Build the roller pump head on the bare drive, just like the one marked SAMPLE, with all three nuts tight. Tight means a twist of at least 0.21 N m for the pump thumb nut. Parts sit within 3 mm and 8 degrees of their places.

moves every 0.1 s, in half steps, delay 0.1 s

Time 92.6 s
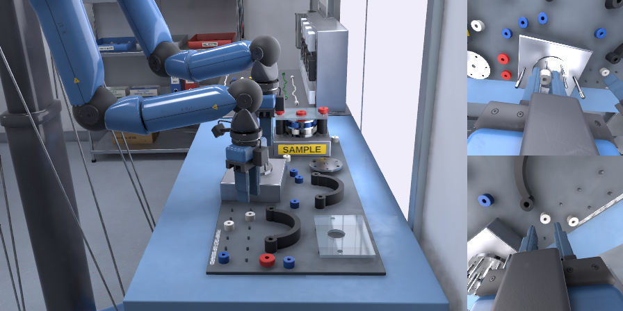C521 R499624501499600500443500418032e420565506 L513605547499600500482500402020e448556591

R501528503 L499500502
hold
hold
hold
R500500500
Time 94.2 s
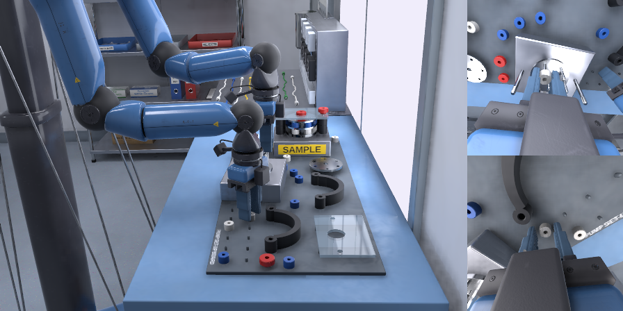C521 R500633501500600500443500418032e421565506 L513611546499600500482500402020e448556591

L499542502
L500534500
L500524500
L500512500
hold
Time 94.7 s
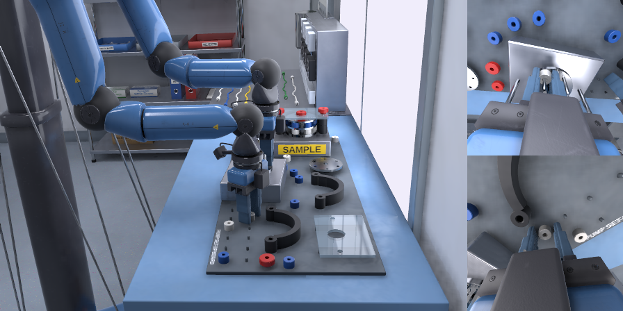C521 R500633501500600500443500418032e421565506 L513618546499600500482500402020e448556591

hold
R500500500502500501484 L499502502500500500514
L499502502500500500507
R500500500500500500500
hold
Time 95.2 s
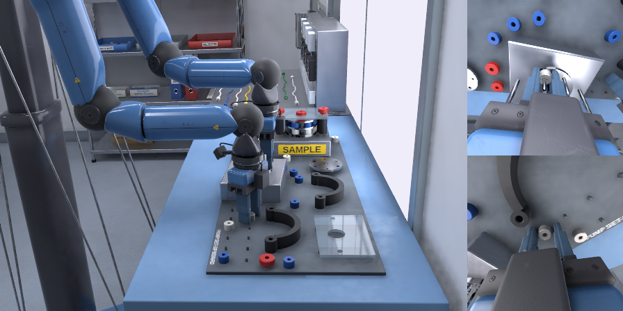C521 R500634501499600500443500418029e421565506 L513619546499600500482500402021e448556592

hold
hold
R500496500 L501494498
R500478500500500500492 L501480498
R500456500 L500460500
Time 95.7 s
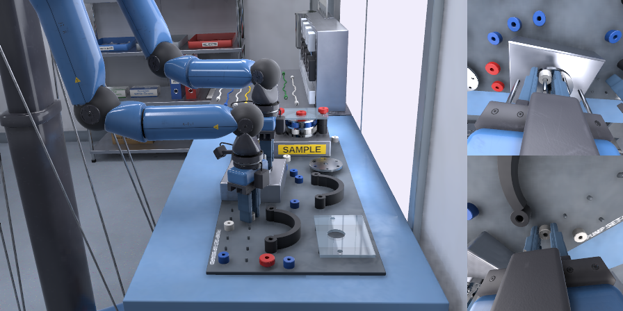C521 R500632501500600500443500418021e421565506 L513617546499600500482500402027e448556591

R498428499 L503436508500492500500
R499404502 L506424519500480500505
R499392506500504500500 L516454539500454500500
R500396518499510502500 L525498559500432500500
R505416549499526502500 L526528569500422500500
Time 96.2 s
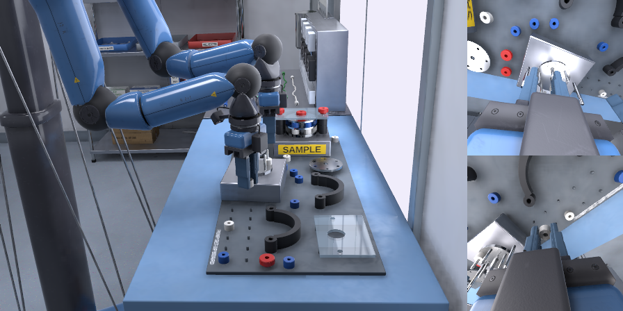C521 R499607502500600500440500420021e422565507 L516605554500600499514500401032e449557595

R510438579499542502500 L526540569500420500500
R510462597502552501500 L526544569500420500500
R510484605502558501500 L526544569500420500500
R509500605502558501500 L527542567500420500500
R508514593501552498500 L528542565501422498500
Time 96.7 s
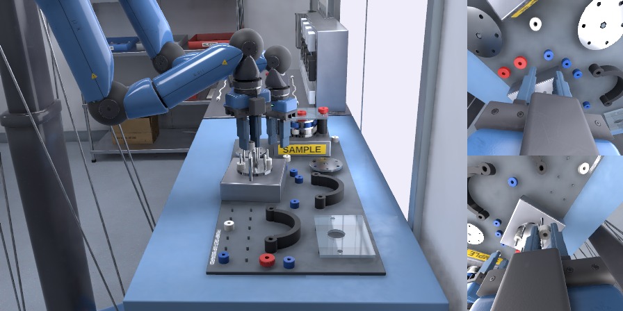C521 R502598528499600500410499457021e428563512 L524617573499600499579500438032e450557601

R505532558501532498500 L528540565501424498500
R500544522502512501500 L525538562500428500500
R498532504 L518534545500446500500
L510530525501468498500
L505516509501486498500
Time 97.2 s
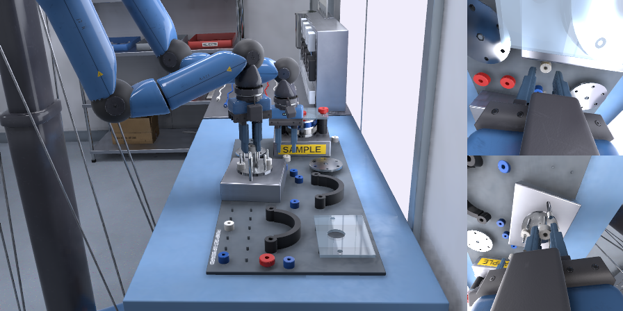C521 R503605536499600500404499470021e428563514 L531627586500600499600500490032e453556605

R500500500 L501504503
hold
hold
R498508499 L498510499
R497518501 L497520501
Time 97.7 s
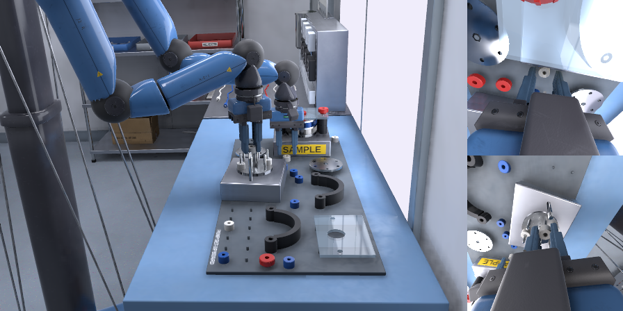C521 R503606536499600500405499470021e428563514 L531629586501600499600499492032e454556605

R498526499 L497524501
R500530500 L500522500
R500538500 L500514500
R500542500
R499534502
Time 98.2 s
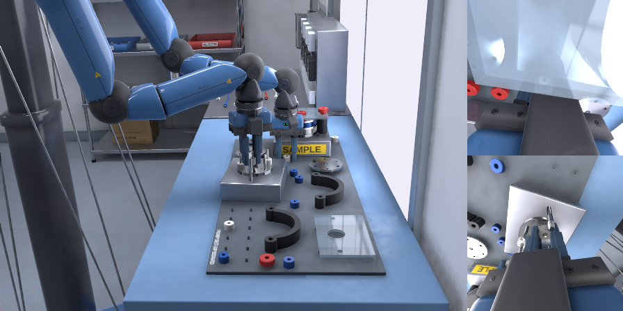C521 R503616536499600500405499470021e427563513 L530634587501600499600499491032e454556605

R499524502
R500512500
hold
R498502499
hold
R498502499500500500514 L500500500500500500483
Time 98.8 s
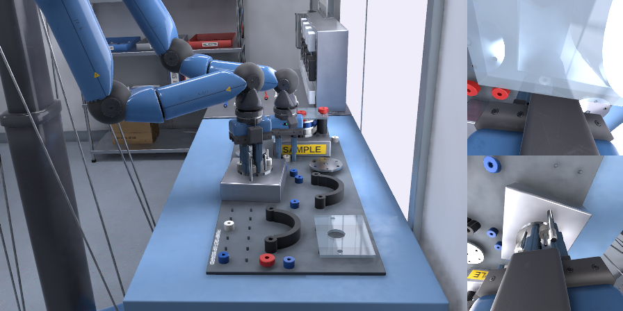C521 R503619536500600500405500470021e426564513 L530633587501600499600499491032e454556605

R498502499500500500507
hold
hold
hold
hold
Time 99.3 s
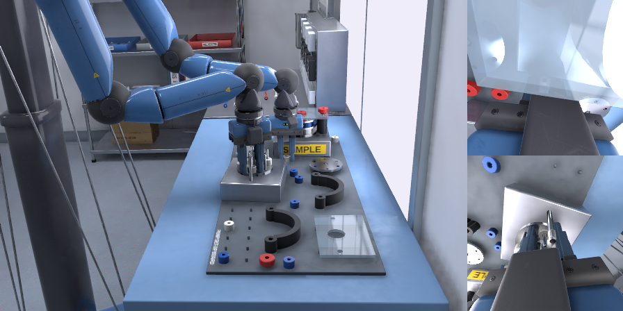C521 R502619536500600500405500470030e426564513 L530634587501600499600499491021e454556605

R500494500 L500496500500500500492
R500478500 L500482500
R500458500 L498462499
R498432499 L498436499
R495416491500494500504 L499414497
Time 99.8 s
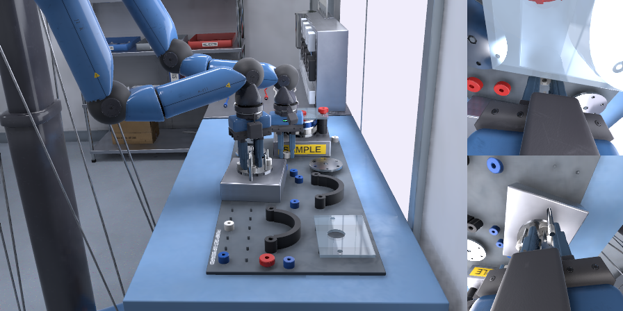C521 R502612536500600500405500470028e427564513 L530628587501600499600499491021e452557606

R491424464500478500500 L496404494
R483446436500464500500 L490406484501496503500
R477476415500452500500 L477420462501488503500
R473500404499444502500 L461440439502482501500
R471508401499442502500 L448460425502478501500
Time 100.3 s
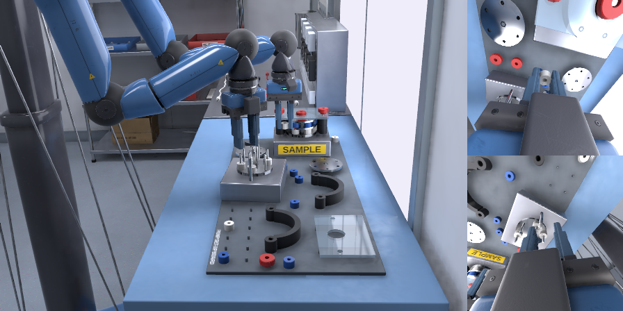C521 R498598521500600501418501443032e423565509 L527604581501600499600499498021e450558603

R471510401498444499500 L444474419499476502500
R472516404498444499500 L444482419499474502500
R475528410497446501500 L448486421499474502500
R482554429497458501500 L452500425500476500500
R488578452498472499500 L458518435500480500500
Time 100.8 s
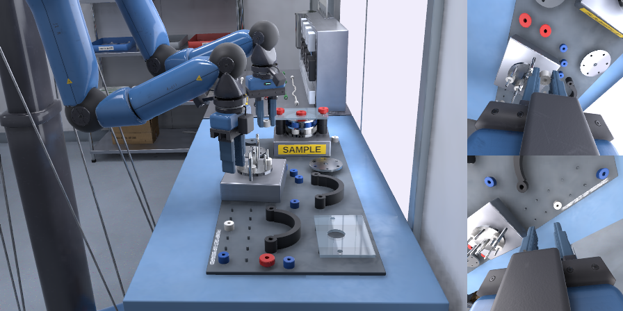C521 R491604495500600501457501410032e415566506 L512598559501600500598499521021e444559597

R493592474498484499500 L474532463497488501500
R497594492 L490538488497496501500
R500576500 L497526501
R501554503 L501510503
R501528503
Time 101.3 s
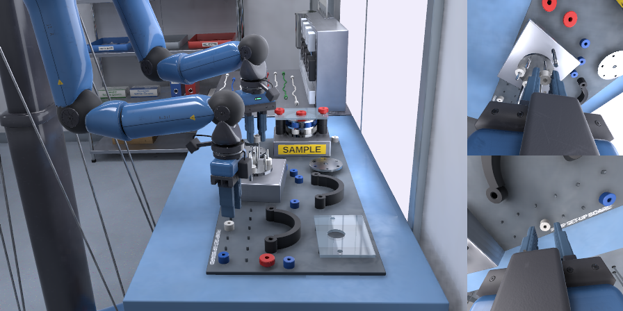C521 R490626490500600500466500406032e412566506 L507605552500600499596500528021e442560596

hold
hold
hold
R500500500
R500506500 L500504500
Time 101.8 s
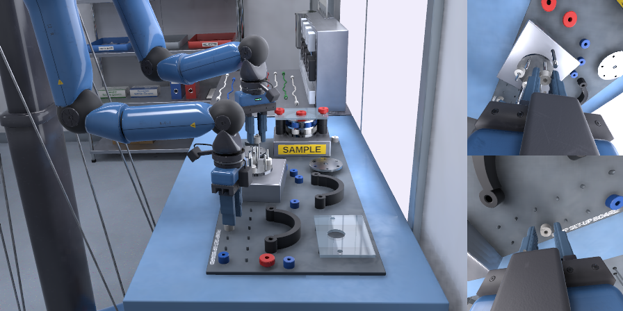C521 R490628490500600500466500406032e412566506 L508605552500600499596500528021e442560596

R497516501 L498512499
R497522501 L498522499
R497524501 L500528500
R497518501 L500534500
R500508500 L500542500
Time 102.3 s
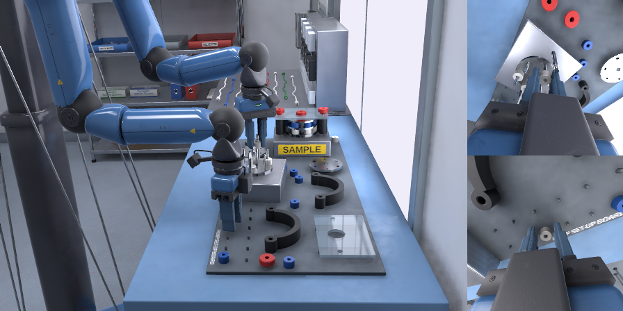C521 R489633490500600500466500406032e412566506 L508611552500600499596500528021e441560597

R500502500 L500540500
L500532500
L498520499
hold
hold
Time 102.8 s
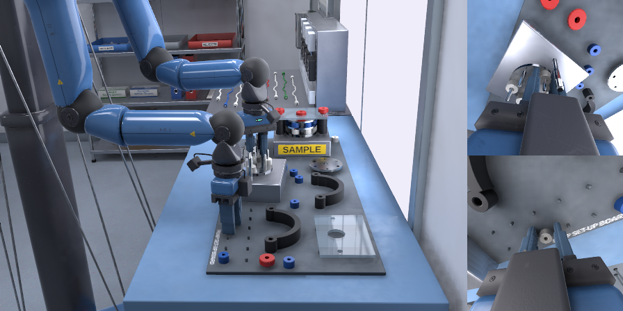C521 R489634491500600500466500406032e412566506 L508619552500600499596500528021e441560597

hold
L500500500500500500500
hold
hold
hold
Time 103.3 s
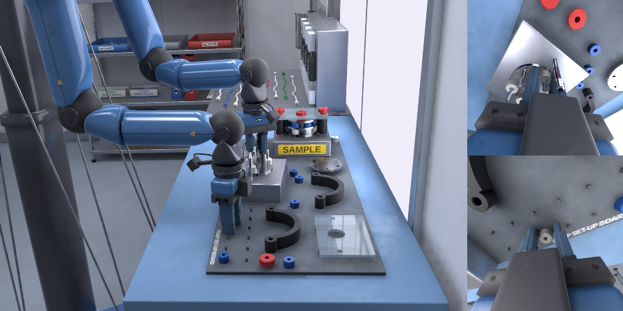C521 R489634490500600500466500406032e412566506 L508619552501600499596500528021e441560597

R500500500500500500484 L500500500500500500514
L500500500500500500507
hold
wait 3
R500498500500500500492 L500498500
R500482500 L498484499
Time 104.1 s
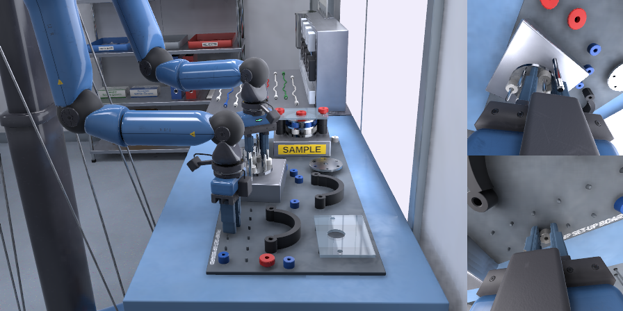C521 R489634490500600500466500406021e412566506 L508619552501600499596500528028e441560597

R500462500 L498466499
R500434500 L498444499
R501410503501502503500 L497426501
R507402517501506503500 L497426505502504501500
R518408536500508500500 L496440513502512501500
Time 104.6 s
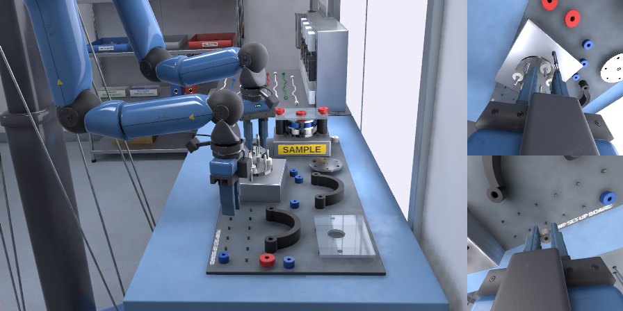C521 R490617491500600500465500406021e413566506 L507605552501600499596499528028e441560596

R531430560500514500500 L491472540500536500500
R542454583502522501500 L483504570499564502500
R547470595501524503500 L476522589501578503500
R546476596500524500500 L476524593500580500500
R546476596501524498500 L476524590500580500500
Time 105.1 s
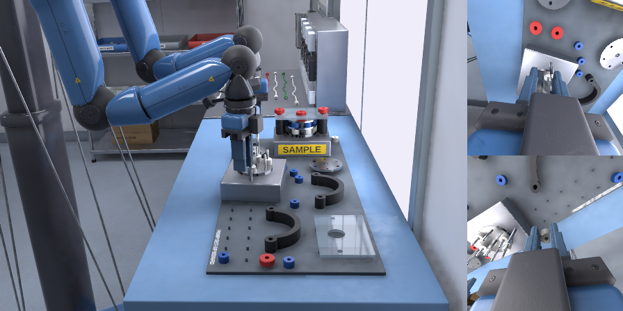C521 R500602511499600500449499414021e425564509 L503602568500600499598500478028e433564606

R545478594503524499500 L475524586502578501500
R545490589502524501500 L481524566503562499500
R543506584502522501500 L489524541501540498500
R531524555501514498500 L495518520500520500500
R514540522501506498500
